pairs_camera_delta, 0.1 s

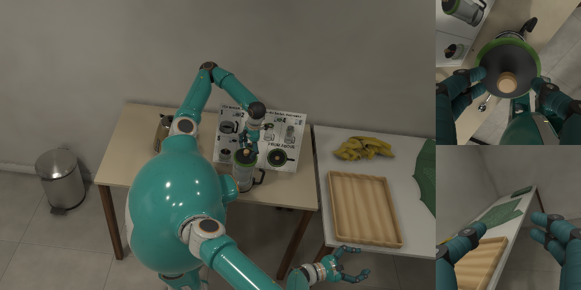R 495 406 1344, 96 -15 22, 23 91 -36, 55, tips 0 -36 145, 12 35 146, -12 35 146. L 132 22 1696, -10 68 73, 42 69 -59, 56, tips 0 37 145, 12 -35 147, -12 -36 147. Base. Camera 1469, 7 -69 -72

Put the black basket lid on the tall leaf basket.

R: position x=+0 y=+0 z=+0 grip=+1 thumb thumb_x=+0 thumb_y=+0 thumb_z=+0 index index_x=+0 index_y=+0 index_z=+0 middle middle_x=+0 middle_y=+0 middle_z=+0 | L: position x=+2 y=-15 z=-18 grip=+1 thumb thumb_x=+0 thumb_y=+0 thumb_z=+1 index index_x=+0 index_y=+0 index_z=+0 middle middle_x=+0 middle_y=+0 middle_z=+0 | base forward=+0 left=+0 turn_left=+0.0
